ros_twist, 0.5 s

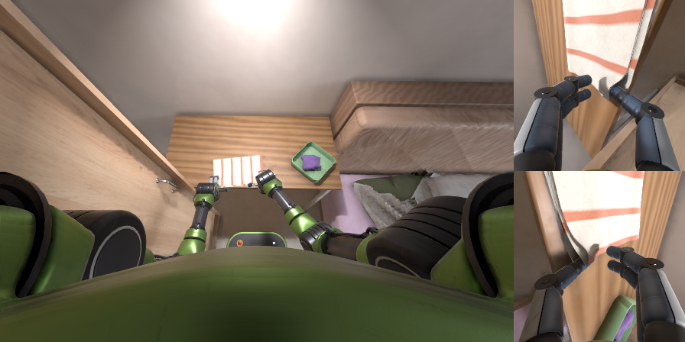R 483 -31 816, 67 7 -74, 74 7 67, 22, tips 0 -20 146, 12 19 147, -12 19 146. L 454 232 818, 74 7 -67, -67 -7 -74, 22, tips 0 20 145, 12 -19 147, -12 -19 147. Base. Head 0 66. Camera 92 1 1789, 41 0 -91, 0 -100 0

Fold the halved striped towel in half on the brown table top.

right_twist: {linear: {x: -0.012, y: -0.031, z: 0.003}, angular: {x: 0.00, y: 0.00, z: 0.00}}
right_gripper: {position: 0.023}
right_thumb: {thumb_x: 0.000, thumb_y: 0.000, thumb_z: 0.000}
right_index: {index_x: 0.000, index_y: 0.000, index_z: 0.000}
right_middle: {middle_x: 0.000, middle_y: 0.000, middle_z: 0.000}
left_twist: {linear: {x: -0.044, y: -0.005, z: 0.003}, angular: {x: 0.00, y: 0.00, z: 0.00}}
left_gripper: {position: 0.022}
left_thumb: {thumb_x: 0.000, thumb_y: 0.000, thumb_z: 0.000}
left_index: {index_x: 0.000, index_y: 0.000, index_z: 0.000}
left_middle: {middle_x: 0.000, middle_y: 0.000, middle_z: 0.000}
cmd_vel: {linear: {x: 0.000, y: 0.000}, angular: {z: 0.000}}
head: {pan: 0.00, tilt: 0.00}
